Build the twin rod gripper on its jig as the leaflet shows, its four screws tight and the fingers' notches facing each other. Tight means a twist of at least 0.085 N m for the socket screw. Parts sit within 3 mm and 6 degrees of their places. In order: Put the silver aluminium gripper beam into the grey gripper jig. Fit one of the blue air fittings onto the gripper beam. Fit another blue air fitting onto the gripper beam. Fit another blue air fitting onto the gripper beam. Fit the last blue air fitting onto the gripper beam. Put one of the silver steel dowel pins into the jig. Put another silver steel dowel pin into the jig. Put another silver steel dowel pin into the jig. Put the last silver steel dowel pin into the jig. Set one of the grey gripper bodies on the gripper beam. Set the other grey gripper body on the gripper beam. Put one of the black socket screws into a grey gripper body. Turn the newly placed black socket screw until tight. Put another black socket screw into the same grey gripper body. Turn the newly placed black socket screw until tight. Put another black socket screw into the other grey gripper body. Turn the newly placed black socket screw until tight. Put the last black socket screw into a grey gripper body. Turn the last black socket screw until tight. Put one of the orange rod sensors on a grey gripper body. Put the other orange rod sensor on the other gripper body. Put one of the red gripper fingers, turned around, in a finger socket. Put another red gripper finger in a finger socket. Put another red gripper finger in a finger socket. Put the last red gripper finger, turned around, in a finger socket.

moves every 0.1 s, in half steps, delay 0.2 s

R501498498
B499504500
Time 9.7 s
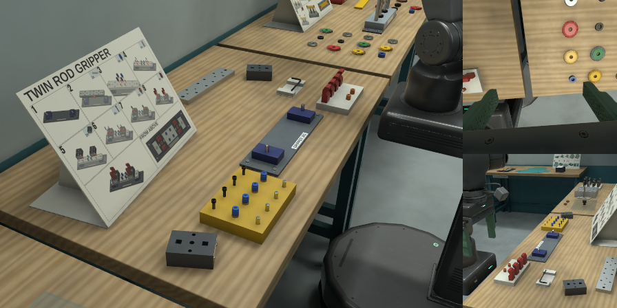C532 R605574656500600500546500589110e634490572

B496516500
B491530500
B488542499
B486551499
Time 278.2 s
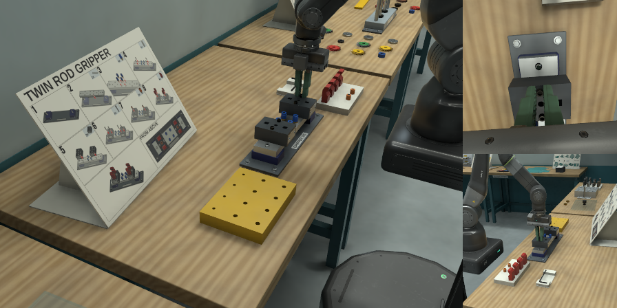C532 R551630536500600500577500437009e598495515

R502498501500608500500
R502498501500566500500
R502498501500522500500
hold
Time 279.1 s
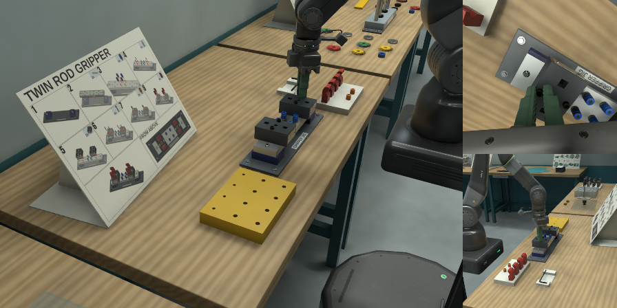C532 R551630536500600499514500401010e598495515

R502500501500492500500
R502500501500450500500
R502500501500406500500
R500498500500388500500
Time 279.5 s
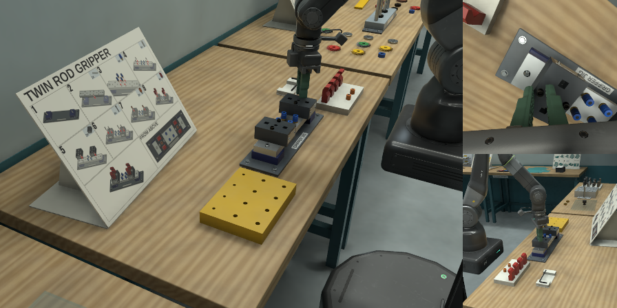C532 R551630536500600500530500405015e598495515

R500498500500384500500
R503500499499384502500
R503500499499384502500
R502498501500384500500
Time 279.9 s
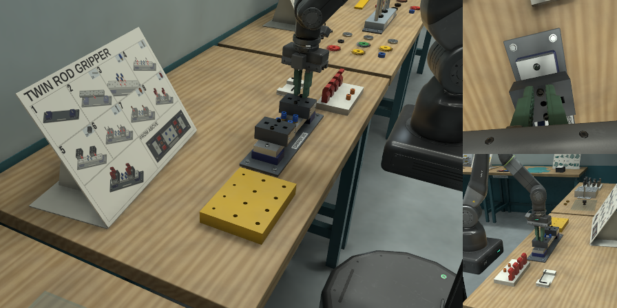C532 R551630536500600500593500462015e598495515

R502498501500384500500
R502500501500384500500
R502500501500384500500
R500500500500384500500
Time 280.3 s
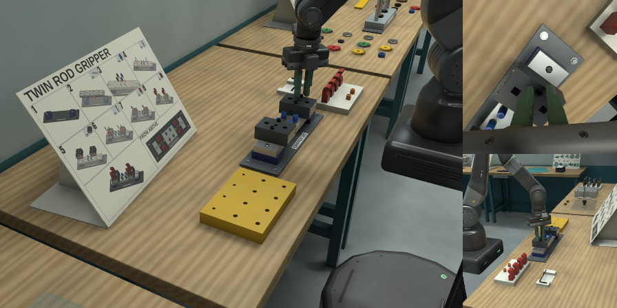C532 R551630536500600500587500548015e598495515

R500500500499384502500
R502498501499384502500
R502498501502384501500
R502500501502384501500
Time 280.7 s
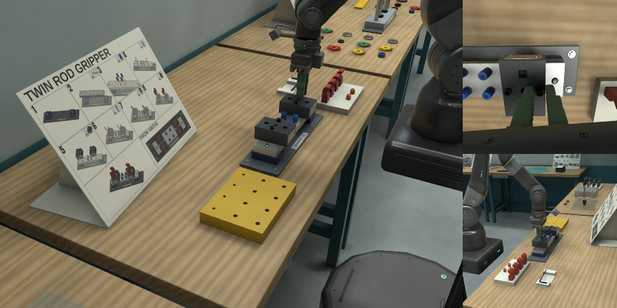C532 R551630536500600499517501599015e598495515

R503500499500384500500
R502498501500384500500
R500498500500384500500
R500500500500384500500
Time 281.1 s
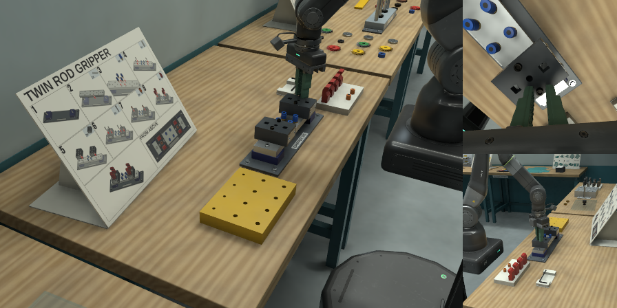C532 R551630536500600500434500575015e598495515

R502500501500384500500
R502498501499384502500
R502498501499384502500
R502500501502384501500
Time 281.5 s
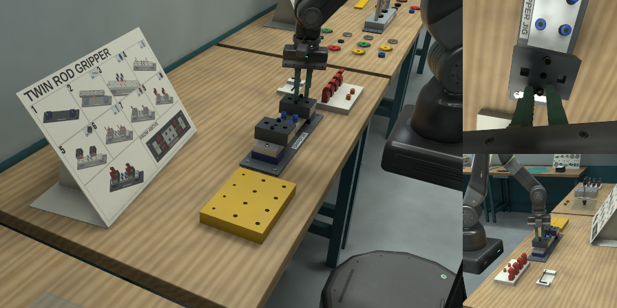C532 R551630536500600499400500496015e598495515

R503500499502384501500
R503500499500384500500
R502498501500392500500
R500498500500432500500
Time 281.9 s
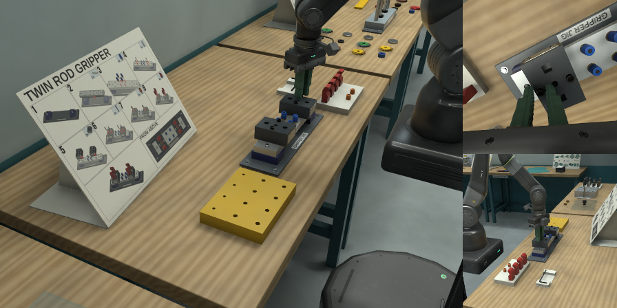C532 R551630536500600500441500419015e598495515

hold
R502500501
R502500501
hold
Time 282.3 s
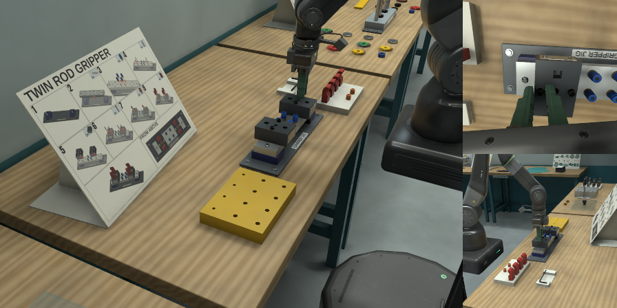C532 R551630536500600500467500405015e598495515

hold
R502500501500500500485
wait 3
R502498501
hold
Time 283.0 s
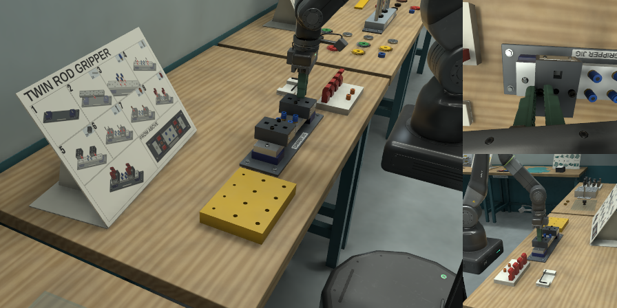C532 R551630536500600500467500406009e598495515

R502498501500526500500
R502498501500574500500
R502498501500606500500
R501498503500614500500
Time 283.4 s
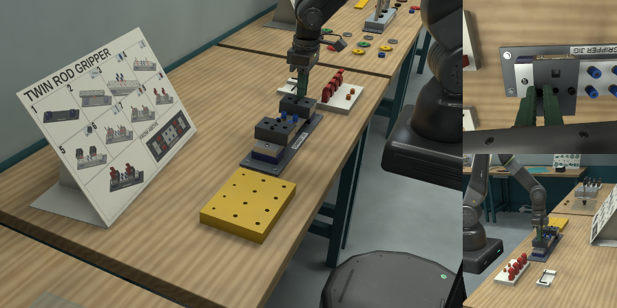C532 R551630536500600500443500417009e598495515

R501498503500616500500
R501498503500616500500
R501498503500616500500
R501498503500616500500
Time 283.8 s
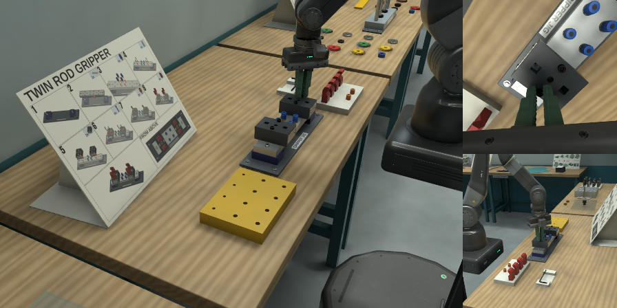C532 R550630536500600499400500492009e598495515

R501498503501616498500
R504498501501616498500
R504498501500616500500
R504498501500616500500
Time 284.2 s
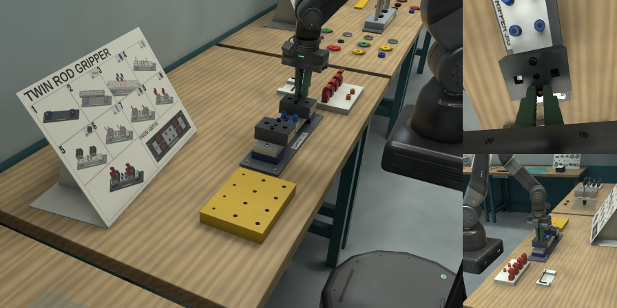C532 R550630536500600500431500572009e598495515

R504498501500616500500
R504498501501616498500
R504498501501616498500
R504498501500616500500
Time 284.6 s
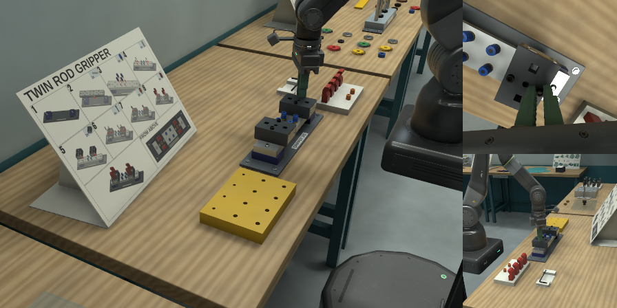C532 R550630536500600500513500599009e598495515

R504498501500616500500
R502498501498616499500
R502498501498616499500
R502498501500616500500
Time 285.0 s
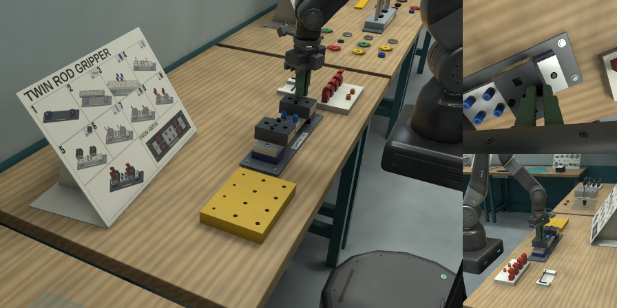C532 R550630536500600500586500552008e598495515

R502498501500616500500
R502498501500616500500
R502498501500616500500
R502498501500616500500
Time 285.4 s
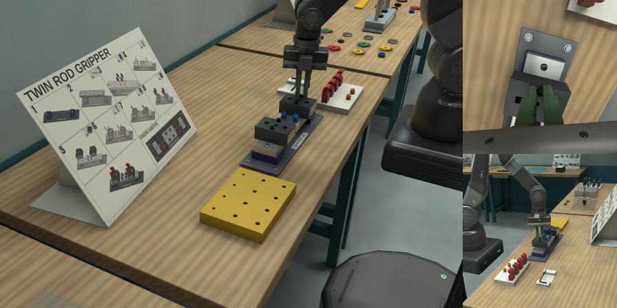C532 R551631536500600499594500466008e598495515

R502498501500616500500
R502498501501616498500
R502498501501590498500
R502498501500542500500
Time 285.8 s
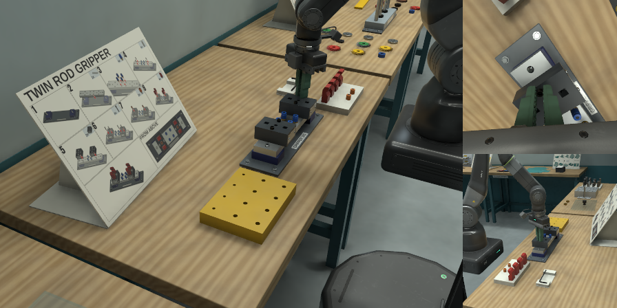C532 R551631536500600500532500405008e598495515

hold
hold
R502498501500500500510
R502498501500500500507
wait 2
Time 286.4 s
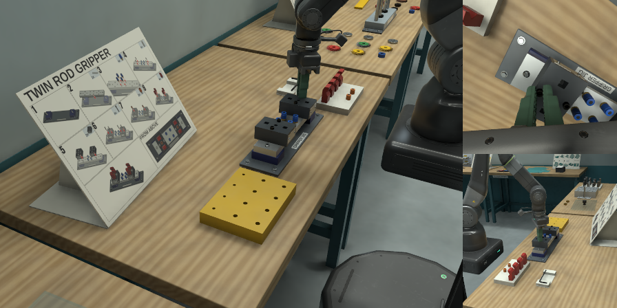C532 R551631536500600500514500401008e598495515

hold
hold
R502500501500492500500
R502500501500452500500
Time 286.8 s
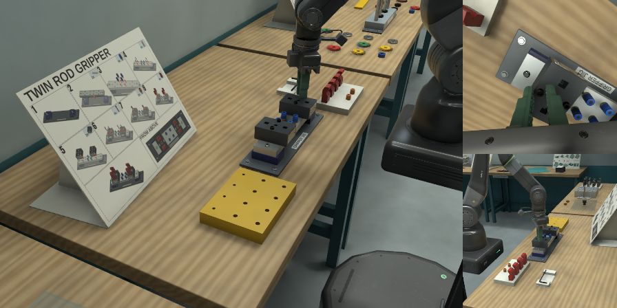C532 R551630536500600500514500401015e598495515

R502500501500408500500
R500498500500388500500
R500498500499384502500
R502500501499384502500
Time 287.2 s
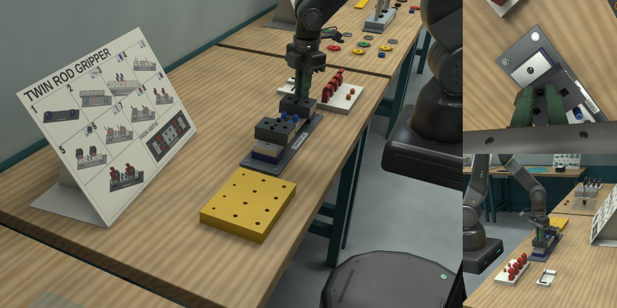C532 R551630536500600500558500419015e598495515

R502500501500384500500
R503500499500382500500
R503498499500384500500
R502498501500384500500
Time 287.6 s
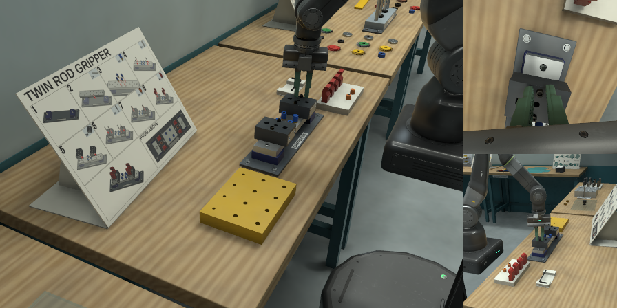C532 R551631536500600500600500506015e598495515

R500500500500384500500
R500500500500384500500
R502498501500384500500
R502498501500384500500
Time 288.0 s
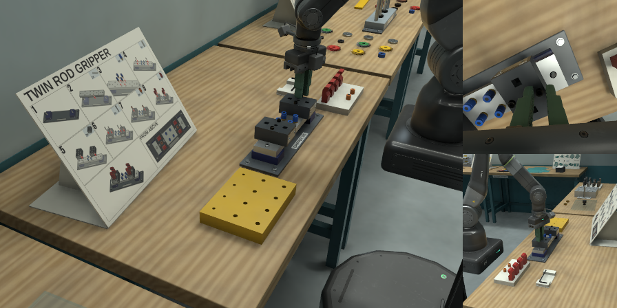C532 R551631536500600500558500581015e598495515

R502500501499384502500
R502500501499384502500
R502498501502384501500
R500498500502384501500
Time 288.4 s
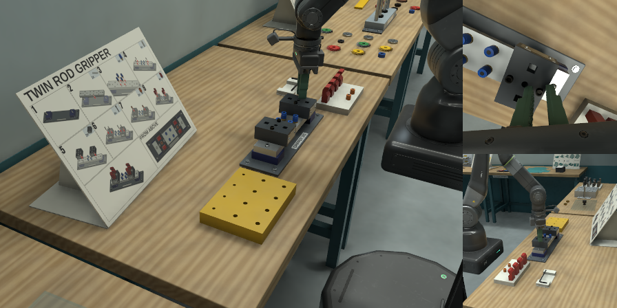C532 R551630536500600499473501596015e598495515

R501500498500384500500
R502500501500384500500
R502500501500384500500
R502498501500384500500
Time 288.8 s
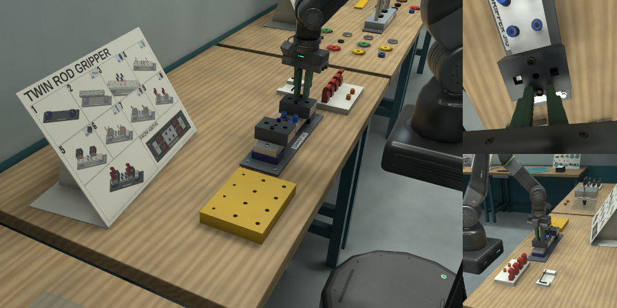C532 R551630536500600500408500539015e598495515

R502498501500384500500
R502500501499384502500
R500500500499384502500
R502500501500382500500
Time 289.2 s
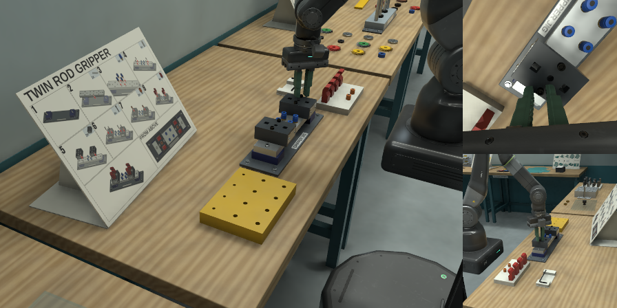C532 R551630536500600499412500453015e598495515

R503498499502390501500
R501498498499434502500
R502500501500478500500
R501500503
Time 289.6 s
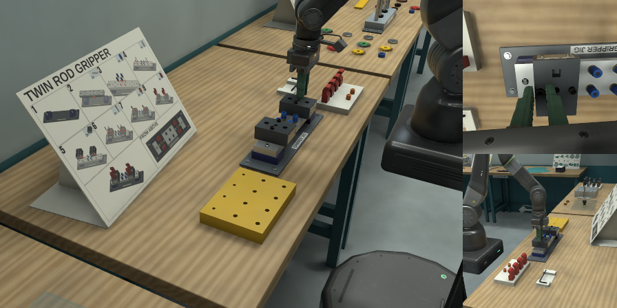C532 R551630536500600500466499406015e598495515

hold
R503498499499500502485
hold
hold
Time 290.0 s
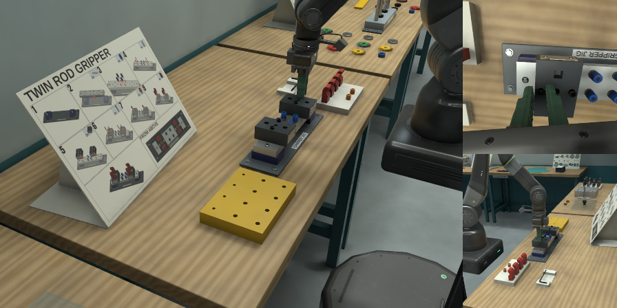C532 R551630536500600500468500405015e598495515

R500500500
hold
hold
R501500503500510500500
R501500503500550500500
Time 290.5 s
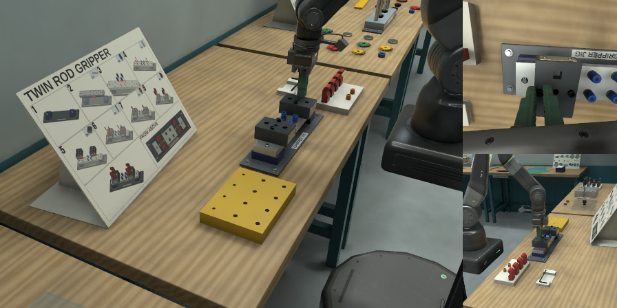C532 R551630536500600500468500405009e598495515

R501500503500594500500
R501500503500614500500
R501500503500616500500
R501500503501616498500
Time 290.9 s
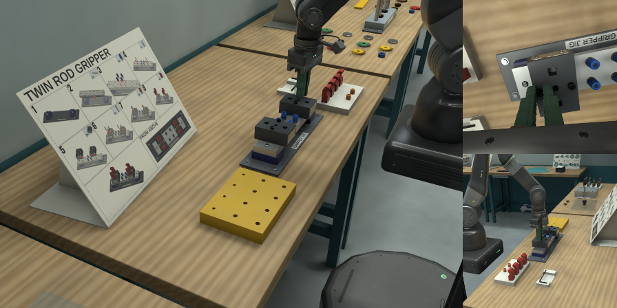C532 R551630536499600500427499431009e598495515

R501500503501618498500
R501500503500618500500
R501500503500618500500
R503500503500618500500
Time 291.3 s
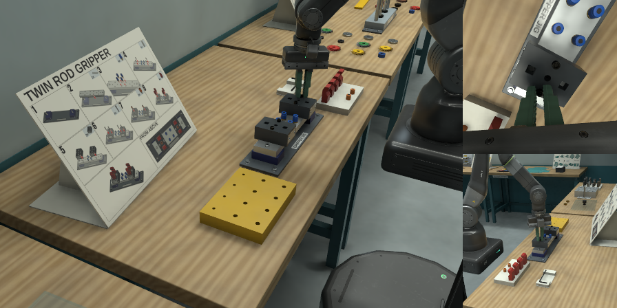C532 R550630536500600500400500502009e598495515

R503500503500618500500
R503500503501618498500
R504500501501616498500
R504500501500616500500
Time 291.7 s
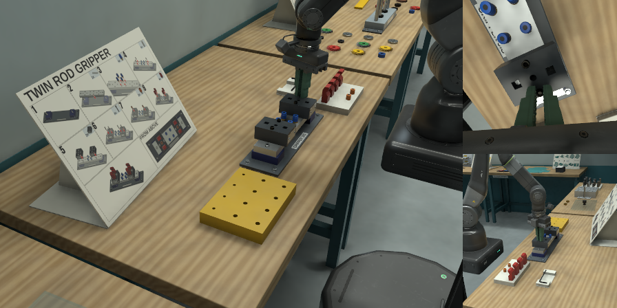C532 R550630536499600500449500586009e598495515

R504500501500618500500
R504500501500618500500
R504500501498618499500
R504500501498616499500
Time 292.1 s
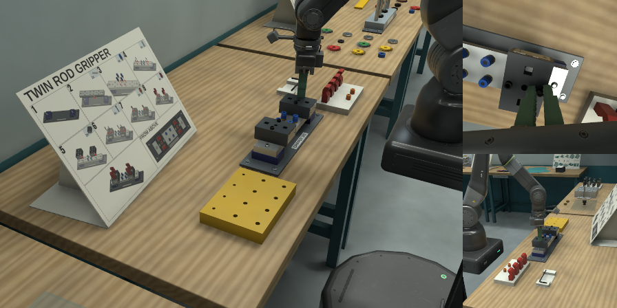C532 R550630536500600500535500594009e598495515

R504500501500616500500
R504500501500616500500
R503500499500616500500
R503500499500616500500
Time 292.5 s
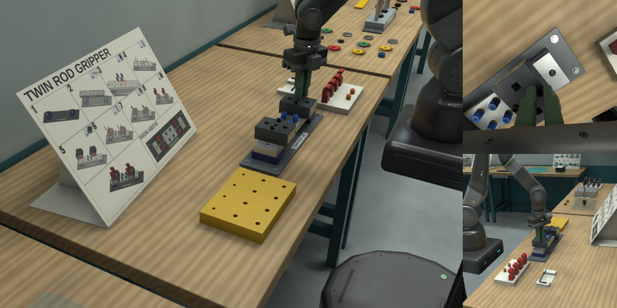C532 R550631536500600500595500531009e598495515

R503500499498616499500
R502500501498616499500
R502500501500616500500
R502500501500616500500
